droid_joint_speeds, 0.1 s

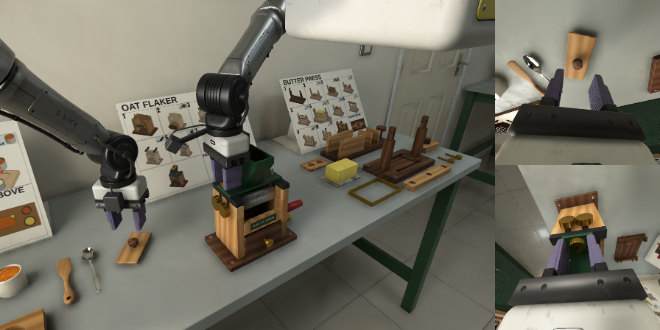R joints 78 -10 -125 100 -110 61 -152, 285 113 1043, 0 0 -100, 100 0 0, 32. L joints 70 44 -128 93 -116 41 -149, 412 298 936, 0 0 -100, -59 -81 0, 44. Torso joints 701. Base. Camera -189 381 1349, 74 -50 -45, -56 -83 -1

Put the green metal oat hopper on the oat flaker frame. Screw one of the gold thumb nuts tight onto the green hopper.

[0.00, 0.00, 0.00, 0.00, 0.00, 0.00, 0.00, 0.69, 0.00, 0.00, 0.00, 0.00, 0.00, 0.00, 0.00, 0.53, 0.000, 0.000, 0.000, 0.00]
